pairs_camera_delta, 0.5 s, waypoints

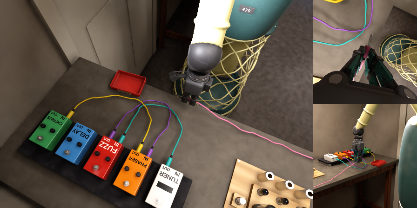R 121 -22 709, -1 46 89, 38 -82 43, 13. Camera 1575, 1 -45 -89

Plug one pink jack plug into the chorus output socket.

position x=-139 y=-59 z=-14 rotation rx=+0.4 ry=-2.0 rz=-3.8 grip=-13
